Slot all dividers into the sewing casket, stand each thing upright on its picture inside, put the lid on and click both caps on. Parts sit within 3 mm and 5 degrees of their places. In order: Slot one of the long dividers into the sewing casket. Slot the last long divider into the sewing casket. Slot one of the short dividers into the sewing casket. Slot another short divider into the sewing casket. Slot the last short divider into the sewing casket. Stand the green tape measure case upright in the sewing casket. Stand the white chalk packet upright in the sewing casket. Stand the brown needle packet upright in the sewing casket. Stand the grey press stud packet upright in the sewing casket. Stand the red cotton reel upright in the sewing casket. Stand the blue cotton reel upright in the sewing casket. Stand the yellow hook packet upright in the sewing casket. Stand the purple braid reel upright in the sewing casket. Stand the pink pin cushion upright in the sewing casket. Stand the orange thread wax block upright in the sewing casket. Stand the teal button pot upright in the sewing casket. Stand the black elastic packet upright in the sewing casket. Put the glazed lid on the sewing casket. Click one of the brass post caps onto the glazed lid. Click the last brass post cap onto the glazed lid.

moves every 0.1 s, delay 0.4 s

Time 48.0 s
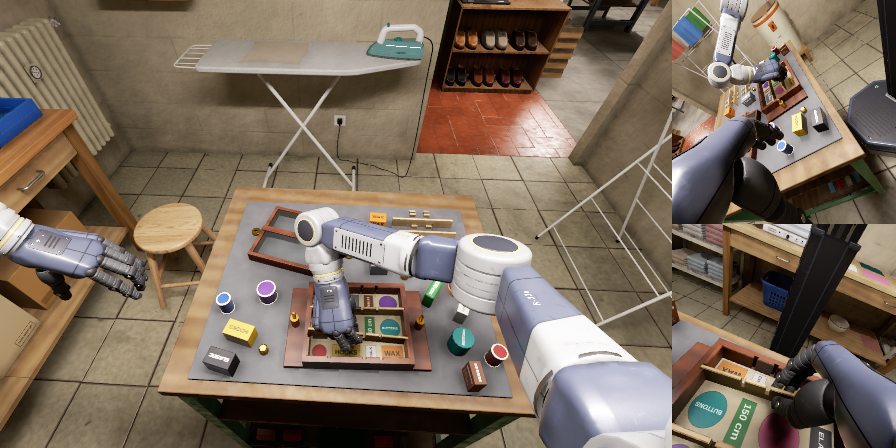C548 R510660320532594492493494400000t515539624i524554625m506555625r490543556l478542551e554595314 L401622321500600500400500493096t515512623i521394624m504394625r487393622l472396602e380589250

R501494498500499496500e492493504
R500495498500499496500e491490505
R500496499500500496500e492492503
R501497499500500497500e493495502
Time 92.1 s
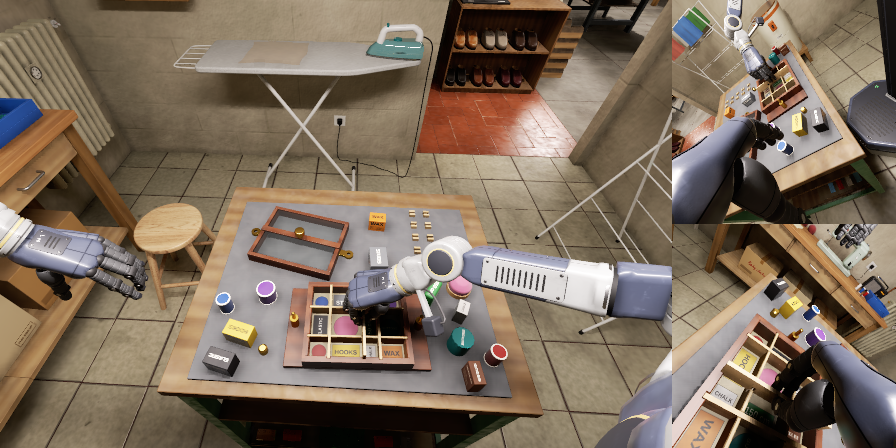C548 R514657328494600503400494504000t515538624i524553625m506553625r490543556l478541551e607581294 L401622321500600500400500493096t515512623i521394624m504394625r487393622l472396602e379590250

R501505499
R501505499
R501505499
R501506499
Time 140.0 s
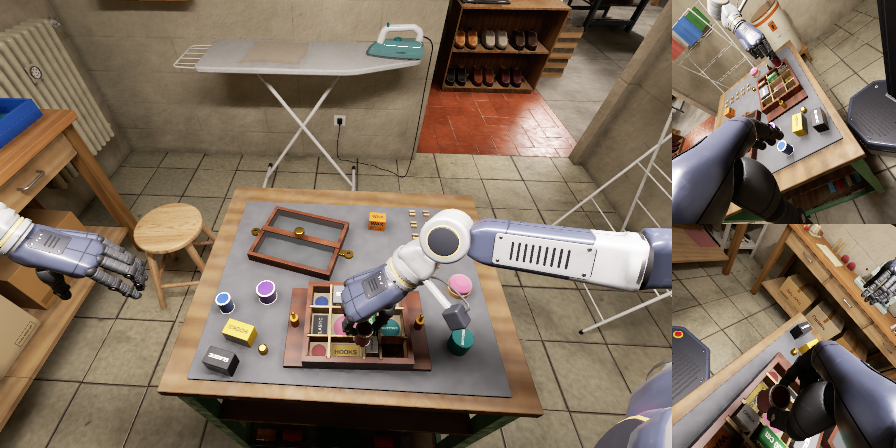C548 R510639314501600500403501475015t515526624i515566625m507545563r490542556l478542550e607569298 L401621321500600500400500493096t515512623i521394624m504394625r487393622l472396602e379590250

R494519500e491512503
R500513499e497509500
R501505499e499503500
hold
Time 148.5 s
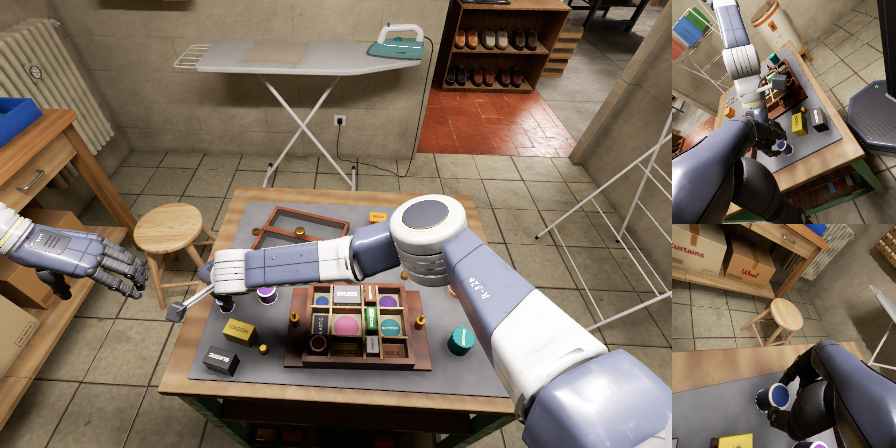C548 R438660341500600500430500572014t515526624i516567625m506544566r490540558l479540553e531581317 L401621321500600500400500493096t515512623i521394624m504394625r487393622l472396602e380589250

R533467500500511500500t502513497r500502499
R547480501500514499500
R557493501500516499500e541494504
R561499501500516500500e544494502
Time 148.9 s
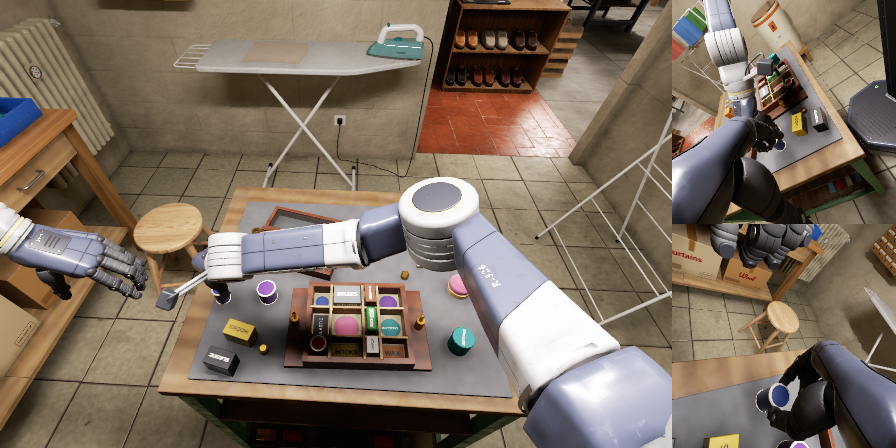C548 R440646341499600500432499574015t515526624i516567625m506545563r490541557l478541551e536571320 L401621321500600500400500493096t515512623i521394624m504394625r487393622l472396602e380590250

R561500500499516500500e544496499
R559501500499516499500e542499496
R554502501500515499500e538499494
R544511501500511499500e530505493
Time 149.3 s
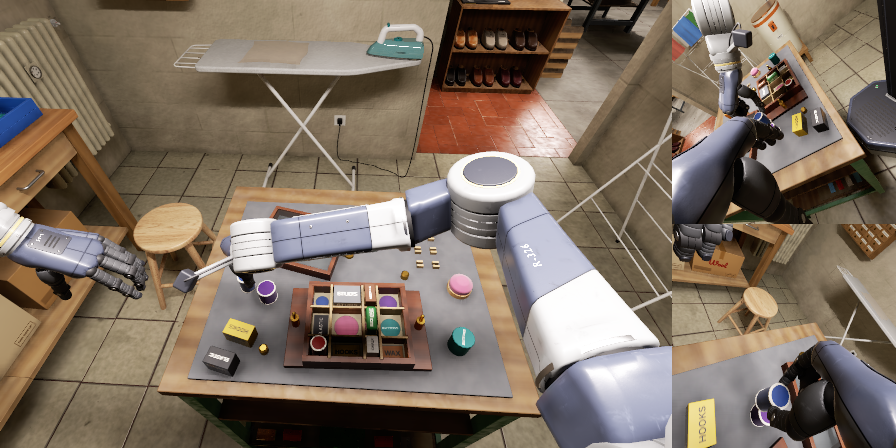C548 R458639342500600501447499585015t515526624i516567625m506545563r490543556l478541551e549568322 L401622321500600500400500493096t515512623i521394624m504394625r487393622l472396602e380590250

R533518500500508500500e521510493
R519521499
R508518499500501499500
R502511500
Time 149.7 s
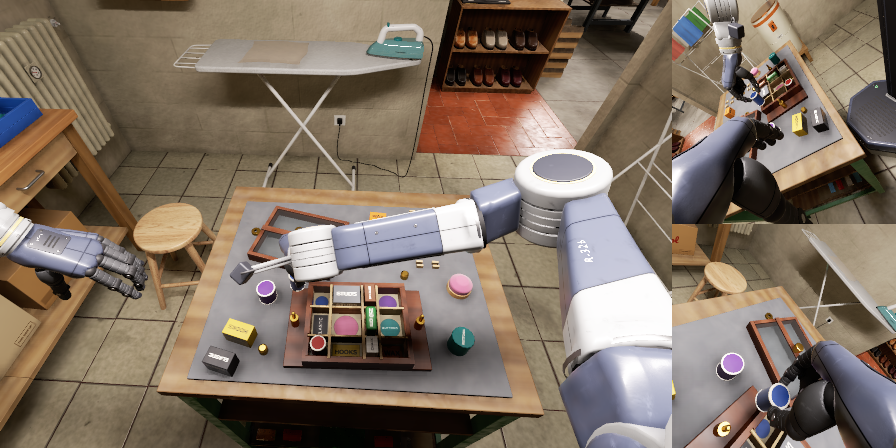C548 R483639342500600501469499595015t515526624i516567625m506545563r490543556l478541551e568566321 L401621321500600500400500493096t515512623i521394624m504394625r487393622l472396602e379589250

hold
hold
R502499498
hold
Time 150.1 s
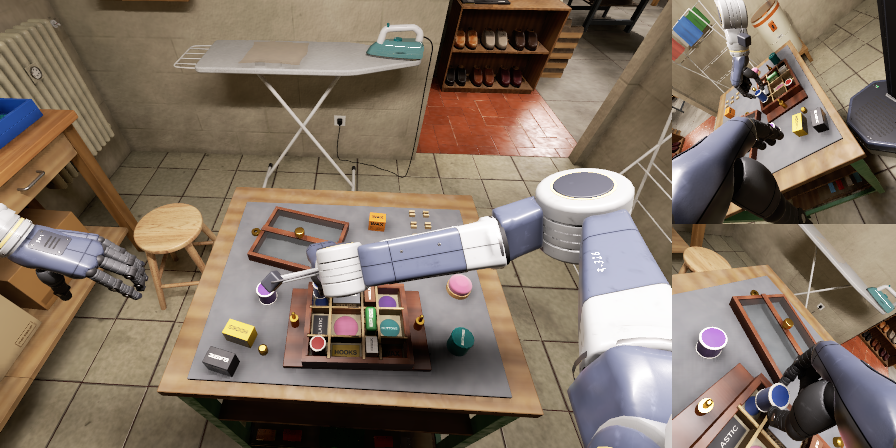C548 R492647343500600501476499597015t515526624i516567625m506545563r490543556l478541551e574572319 L401622321500600500400500493096t515512623i521394624m504394625r487393622l472396602e379590250

R502502499499500501500
R502504500
R501505500
R501505500
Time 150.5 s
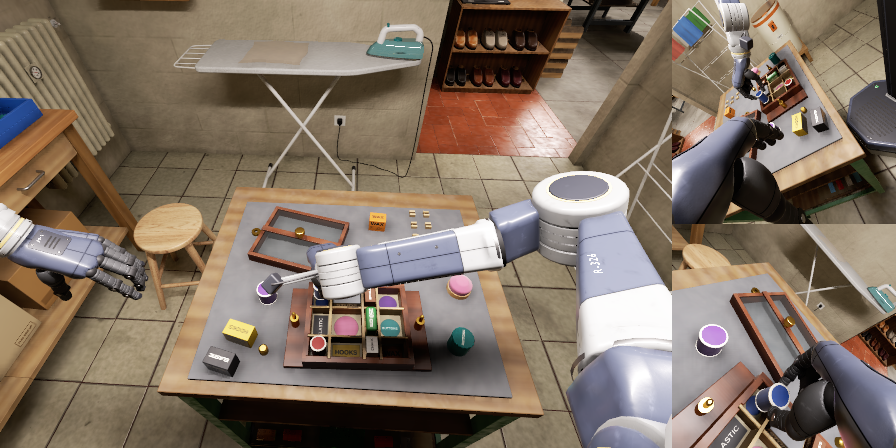C548 R492648343501600501476500597015t515526624i516567625m506545563r490543556l478541551e574572319 L401622321500600500400500493096t515512623i521394624m504394625r487393622l472396602e380590250

R501505499
R501505499
R501505499
R501505499
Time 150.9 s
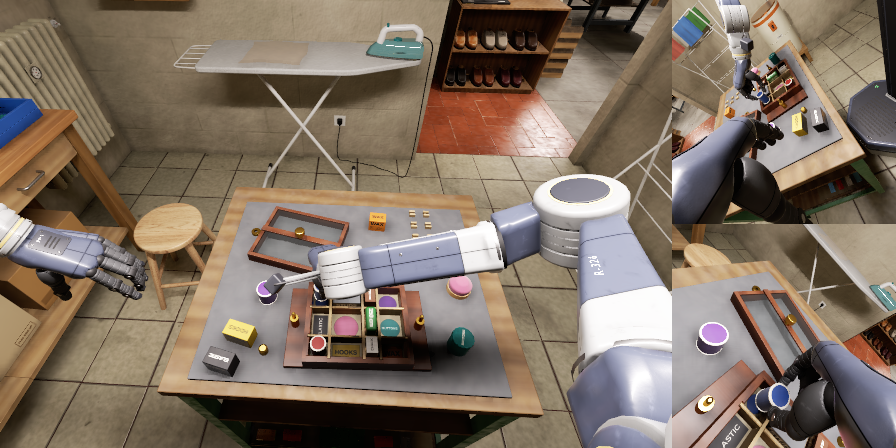C548 R492650343500600500476500597015t515526624i516567625m506545563r490543556l478541551e574573318 L401622321500600500400500493096t515512623i521394624m504394625r487393622l472396602e379590250

R501505499e499499501
R501504499e498500501
R501504499e499502500
R501505499
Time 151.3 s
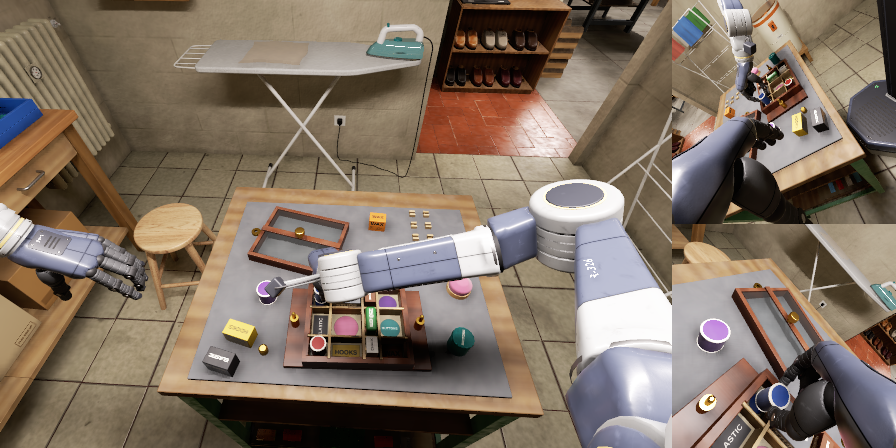C548 R492653343500600500476500597015t515526624i516567625m506545563r490543556l478541551e574575318 L401622321500600500400500493096t515512623i521394624m504394625r487393622l472396602e380590250

R501505499
R501505499
R501504499
R501502499
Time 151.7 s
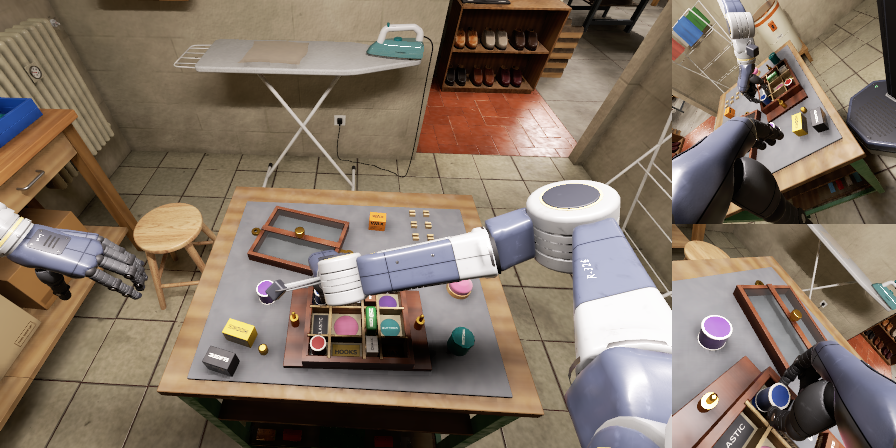C548 R492655343500600500476500597015t515526624i516567625m506545563r490543556l478541551e573575318 L401621321500600500400500493096t515512623i521394624m504394625r487393622l472396602e379589250

hold
R501500499
hold
R501500499500499500500t501508498i501492498
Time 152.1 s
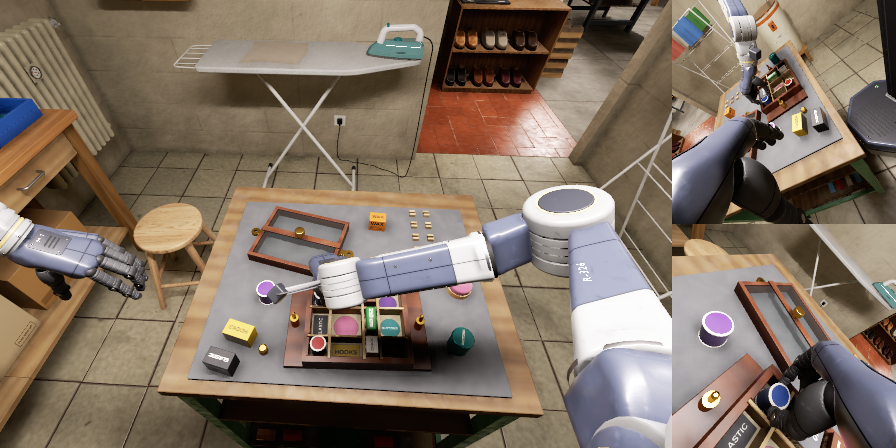C548 R492657343500600500476500597015t515526624i516567625m506545563r490543556l478541551e573577318 L401621321500600500400500493096t515512623i521394624m504394625r487393622l472396602e379590250

R501499499t500502500i500498500
Rt500499500i500501500
Rt500498500i500502500
Rt500497500i500503500
Rt500497500i500503500
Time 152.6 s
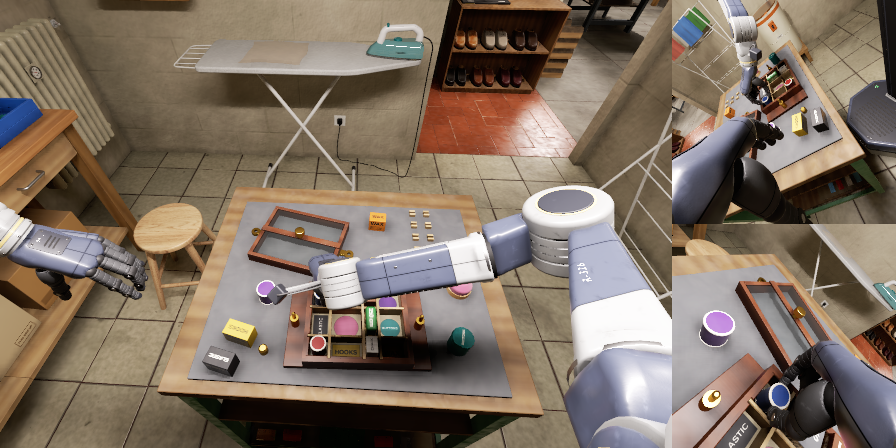C548 R492657343500600500475500597015t515526624i516567625m506545563r490543556l478541551e573577318 L401622321500600500400500493096t515512623i521394624m504394625r487393622l472396602e379590250

Rt500497500m500500501r500500501l500500501
Rm500499505r500498504l500500503
Rm500500506r500499503l500499503
R501496499m500500506r500498506l501498505
R501488499m500500506r500500504l500499503
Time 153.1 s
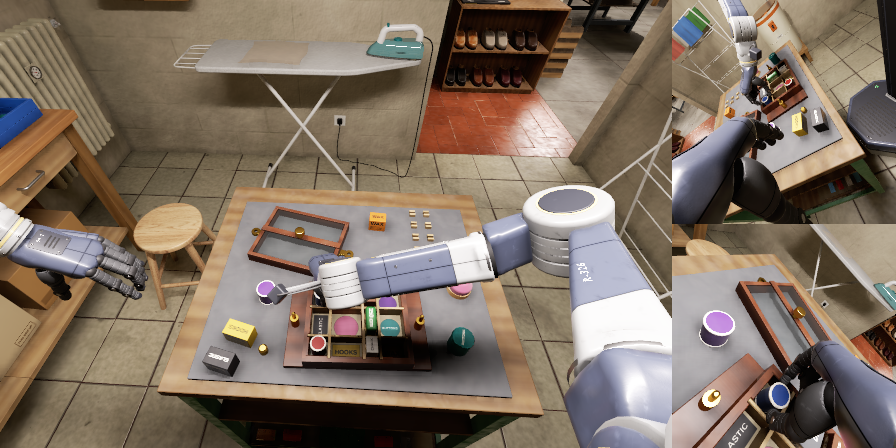C548 R492657343500600500475500597021t515523624i515572626m506545563r490543556l478541551e573577318 L401621321500600500400500493096t515512623i521394624m504394625r487393622l472396602e379590250

R499479498500501500500m500499505r500500504l500500503
R493472495500505500500r500500502l500500502e492487505
R482472491500508500500t500496500i500505500r500500502e478490508
R467482485500513500500e457501509
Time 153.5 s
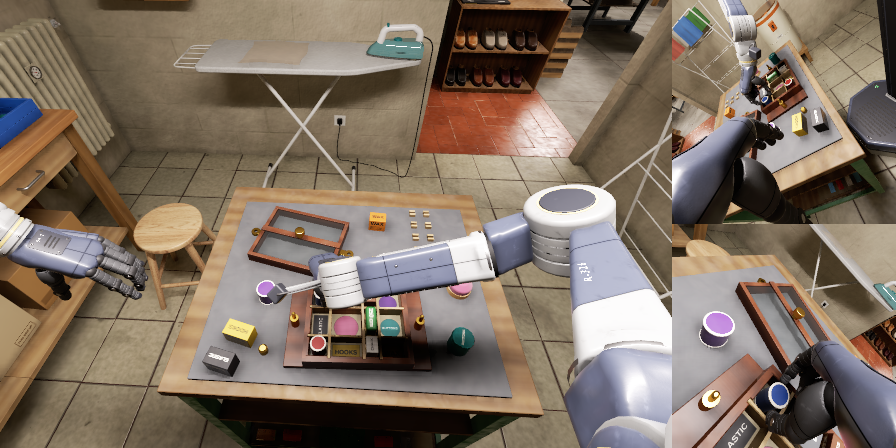C548 R492656343500600500475500597022t515521624i515572626m506545570r490541561l478540556e573577318 L401621321500600500400500493096t515512623i521394624m504394625r487393622l472396602e379590250

R455493479500517500500t500496500r500500502l501500501e438511506
R449498476500518500500r500499501e430514500
R449499476501518500500r500499501e429511493
R452500477501518500500l500499501e431509486
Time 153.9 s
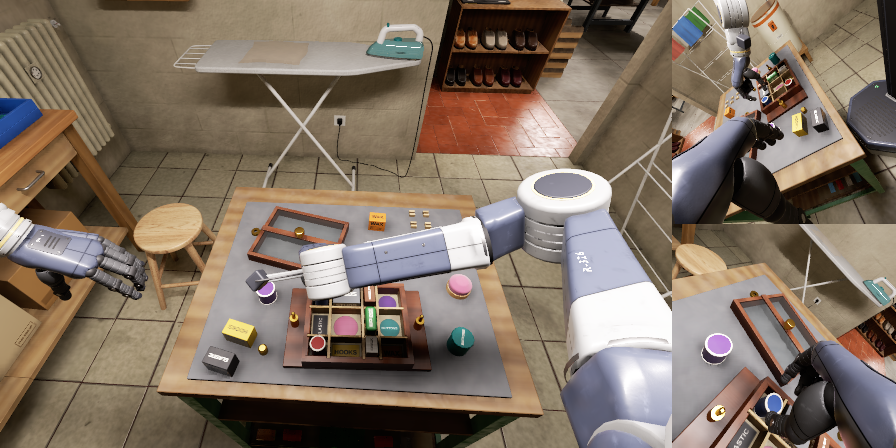C548 R486645340500600500484500599025t515519624i515575626m506544574r490541564l478540558e569572320 L401621321500600500400500493096t515512623i521394624m504394625r487393622l472396602e379589250

R458502479500516500500e440507482
R467510482500513500500
R477516488500509500500
R489518494
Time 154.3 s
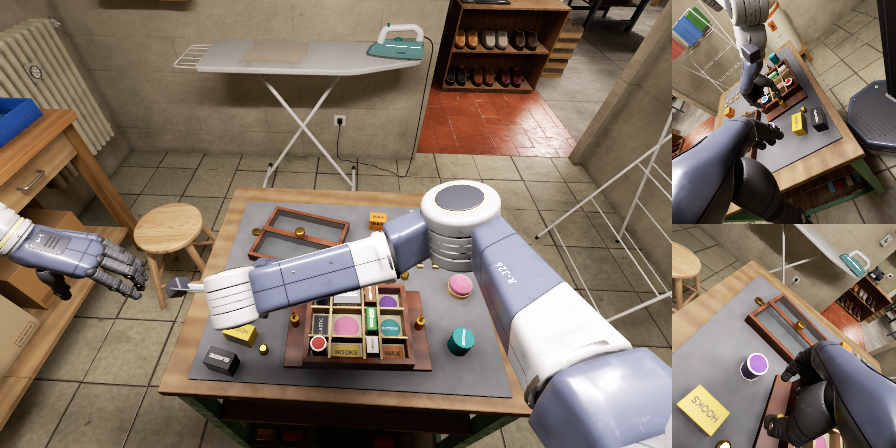C548 R464644330499600500512500599029t515517624i515577626m506544574r490540566l479540559e540577320 L401622321500600500400500493096t515512623i521394624m504394625r487393622l472396602e380590250

R497516498
R501509499501500501500
hold
hold
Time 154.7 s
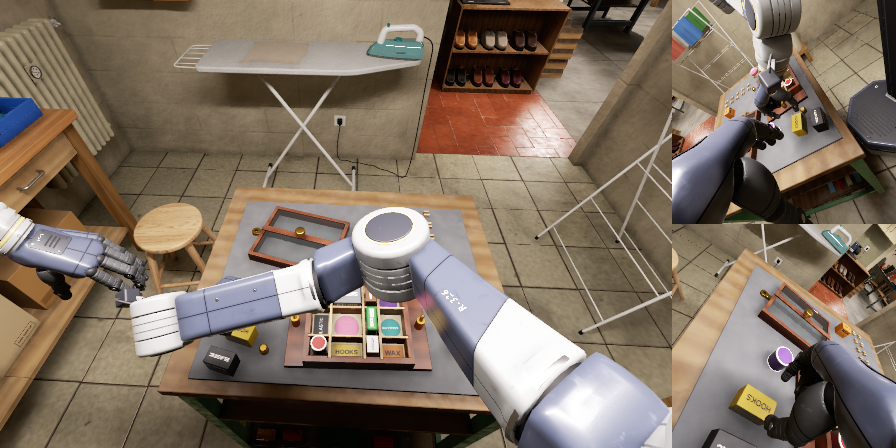C548 R450649324500600500530500595029t515517624i515577626m506544574r490540566l479539560e519581312 L401621321500600500400500493096t515512623i521394624m504394625r487393622l472396602e380589250

R500507499
R500516499500499500500
R501518499e497506496
R501514499
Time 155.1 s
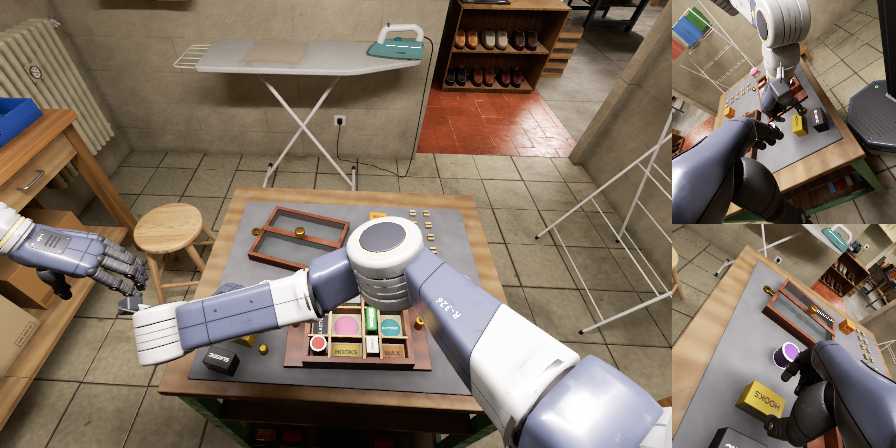C548 R450653324500600500530500595029t515517624i515577626m506544574r490540566l479539560e517584310 L401621321500600500400500493096t515512623i521394624m504394625r487393622l472396602e380589250

R501507499
hold
hold
Rt500504500i500495500
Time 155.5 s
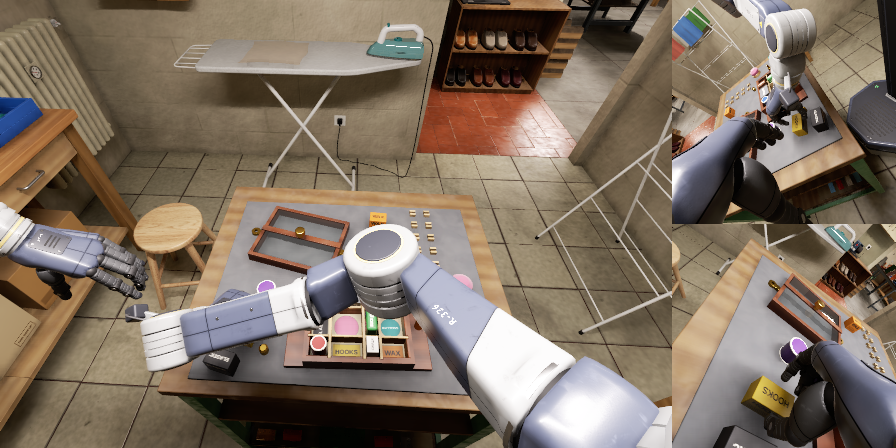C548 R450659324500600500529500596029t515517624i515577626m506544574r490540566l479539560e517586309 L401621321500600500400500493096t515512623i521394624m504394625r487393622l472396602e380589250

R501500499t500512500i500488500
Rt500509500i500490500
Rt500505499i500495499r500500499l500500499
Rt501508498i501491498m500500497r500500497l501501498
Rt501513497i501487496l501500497
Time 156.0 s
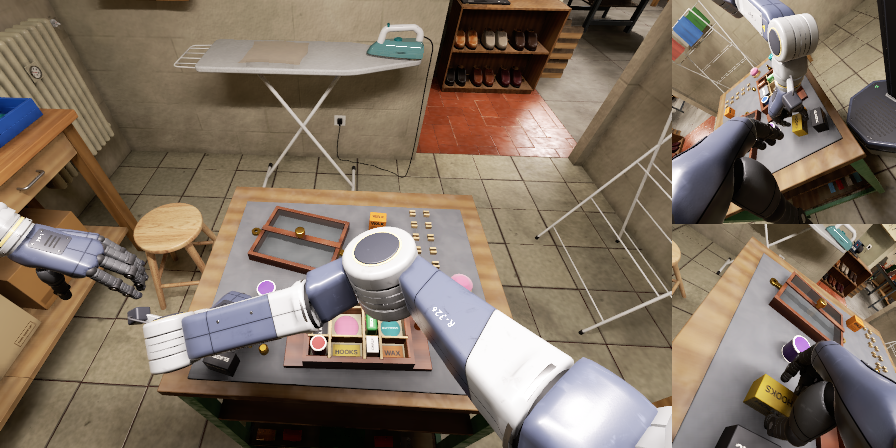C548 R450661324500600500529500596022t515521625i515572626m506544574r490540566l479539560e516587308 L401621321500600500400500493096t515512623i521394624m504394625r487393622l472396602e380589250

Ri501488497m500500497r500500497l501501497
Rt501514497i502488497m500500497r500500497
Ri502488497m500500497r500500497l500500498
Rm500500497r500500497l500500498
Rm500500497r500500497l500500498
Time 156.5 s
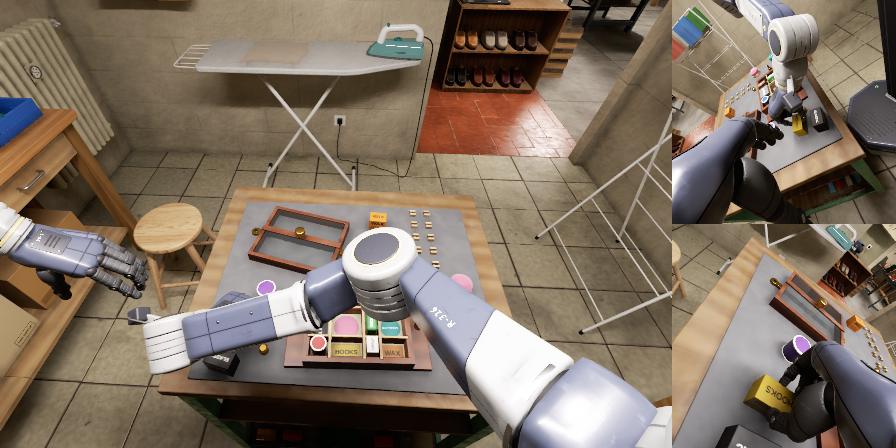C548 R450661324500600500529500596016t515525624i515568625m506544572r490540564l479539558e516587308 L401621321500600500400500493096t515512623i521394624m504394625r487393622l472396602e380589250

R501497499
R501490499m500500497r500501498l500501498
R502480499
R502470500
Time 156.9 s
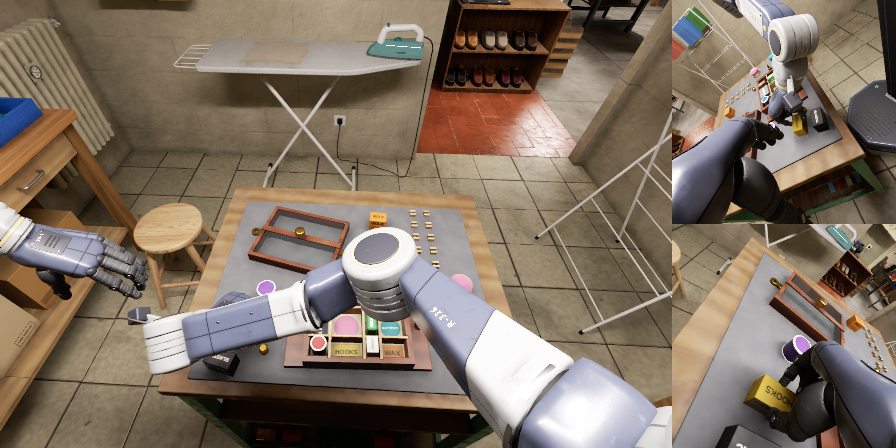C548 R450661324500600500529500596016t515525624i516568625m507544568r490540560l479540555e516587308 L401621321500600500400500493096t515512623i521394624m504394625r487393622l472396602e380589250

R505464499500499500500m500501498r499501498l500501499e505483509
R519463496500496500500e520481516
R536468493500494500500e535485520
R550481492500493500500r500502499e547492519
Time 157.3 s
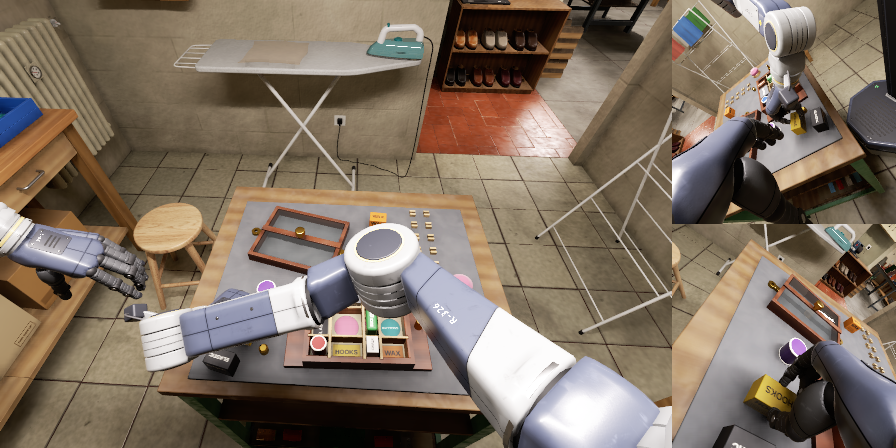C548 R450656324500600500529500596016t515525624i516568625m507544565r490541558l479541552e517585309 L401621321500600500400500493096t515512623i521394624m504394625r487393622l472396602e380589250

R558494491499492499500e554497515
R561500490499491499500e557498510
R561501489500491500500e561495506
R559500489500492500500e560493501
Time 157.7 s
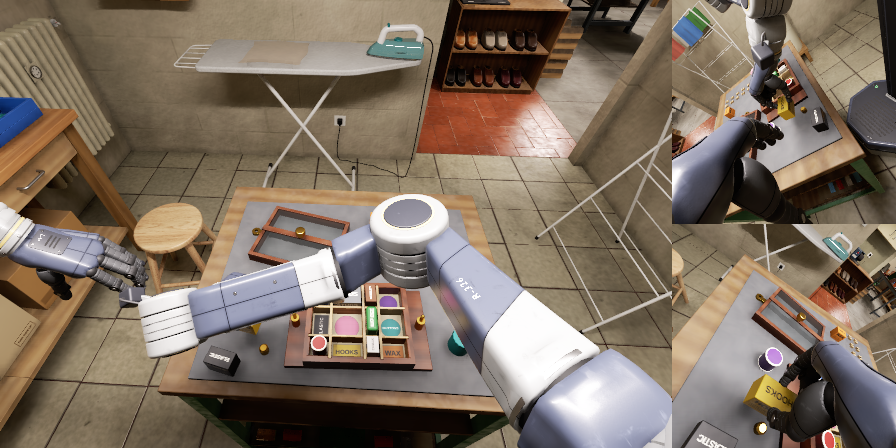C548 R458641322499600501524500597016t515525624i515568625m507545563r490541556l478541551e527578316 L401622321500600500400500493096t515512623i521394624m504394625r487393622l472396602e380590250

R555501490499493499500e557492496
R545509491499494499500e546494493
R533517493500496500500
R519520496500498499500
